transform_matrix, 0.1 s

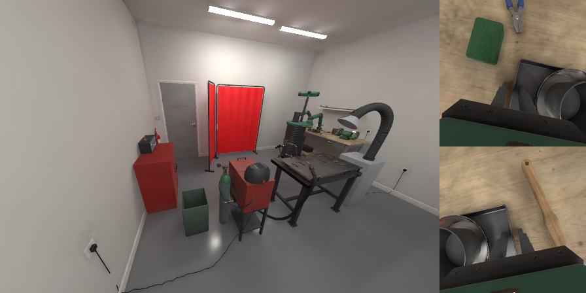R 641 -64 20, 26 1 -97, 3 -100 0, 28. L 634 183 20, 26 2 -97, 3 -100 -1, 28. Base. Camera -2664 -2353 850, 24 89 -39, 97 -26 2
right matrix: 0.966 0.029 0.258 0.641 0.028 -1.000 0.008 -0.064 0.258 -0.001 -0.966 0.020; gripper: 0.028
left matrix: 0.966 0.031 0.257 0.634 0.027 -0.999 0.016 0.183 0.257 -0.009 -0.966 0.020; gripper: 0.028
base: 0.000 0.000 0.000

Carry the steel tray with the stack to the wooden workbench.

right matrix: 0.966 0.029 0.258 0.639 0.028 -1.000 0.008 -0.064 0.258 -0.001 -0.966 0.030
left matrix: 0.966 0.031 0.257 0.632 0.028 -0.999 0.017 0.183 0.258 -0.009 -0.966 0.029
